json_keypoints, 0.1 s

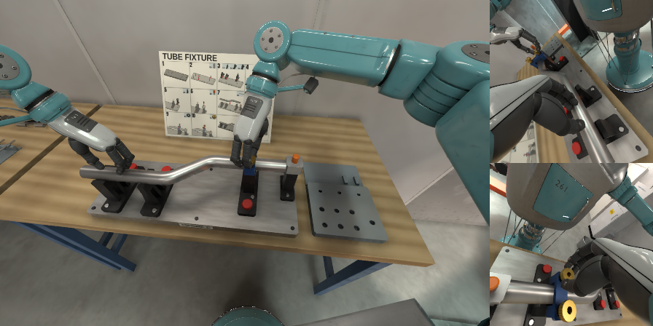R 444 -78 1027, 0 -1 -100, -74 68 -1, 19, tips 13 33 124, 23 66 125, 5 67 125. L 486 250 1009, 4 17 -98, 19 97 17, 30, tips 15 -24 125, 24 -69 125, 7 -69 125. Base. Camera 153 -14 1338, 66 -11 -74, -17 -99 0
{"right": {"points": [443.6, -76.4, 1146.7, 458.4, -91.0, 1026.9, 429.7, -64.5, 1026.5], "thumb": [12.9, 32.6, 123.8], "index": [23.4, 66.3, 125.0], "middle": [4.7, 67.0, 125.3]}, "left": {"points": [482.1, 229.5, 1127.3, 491.1, 273.8, 1013.4, 481.7, 225.7, 1004.8], "thumb": [15.4, -24.3, 124.7], "index": [23.8, -69.0, 125.4], "middle": [6.6, -69.1, 125.3]}, "base": [0.0, 0.0, 0.000]}

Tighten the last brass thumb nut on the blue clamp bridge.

{"right": {"points": [442.8, -75.1, 1145.7, 457.8, -89.4, 1025.8, 429.0, -61.5, 1025.6], "thumb": [12.9, 31.6, 123.8], "index": [23.2, 67.3, 125.0], "middle": [4.7, 67.9, 125.2]}, "left": {"points": [483.4, 229.7, 1122.7, 492.5, 276.1, 1009.3, 482.8, 225.3, 999.9], "thumb": [15.4, -24.4, 124.7], "index": [23.8, -73.0, 125.9], "middle": [6.6, -71.1, 125.3]}, "base": [0.0, 0.1, 0.000]}
